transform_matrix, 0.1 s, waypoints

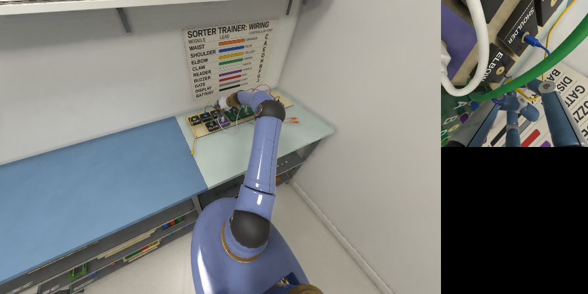R 765 -225 74, 75 22 -63, 61 16 78, 18, tips 0 28 102, 11 1 143, -11 0 143. Base. Camera 9 117 654, 57 -28 -77, -44 -90 0
matrix: -0.267 0.606 0.749 0.765 0.963 0.156 0.217 -0.225 0.015 0.780 -0.626 0.074; gripper: 0.018; thumb: 0.000 0.028 0.102; index: 0.011 0.001 0.143; middle: -0.011 0.000 0.143
base: 0.000 0.000 0.000

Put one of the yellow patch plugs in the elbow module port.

matrix: -0.267 0.606 0.749 0.766 0.963 0.156 0.217 -0.224 0.015 0.780 -0.626 0.066; gripper: 0.003; thumb: 0.000 0.028 0.101; index: -0.003 -0.001 0.136; middle: 0.003 -0.002 0.135
base: 0.000 -0.001 0.000
